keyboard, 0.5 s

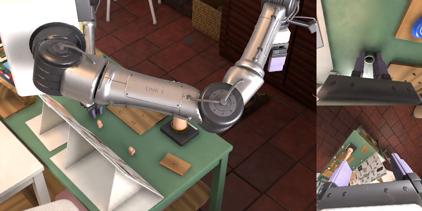R 290 791 1013, 0 100 0, 14 0 -99, 94. L -277 1335 1351, 0 100 0, 73 0 68, 22. Camera 1350, -1 69 72, 100 2 0

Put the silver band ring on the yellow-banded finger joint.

L> d30 r39 s11 i1 j1 x22
